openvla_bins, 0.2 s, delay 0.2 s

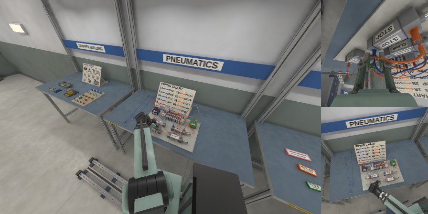R -23 192 965, 54 50 68, -34 -61 71, 24. Base. Camera 852, 0 -76 -65

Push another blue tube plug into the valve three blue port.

117 99 129 120 91 114 65 128 128 128
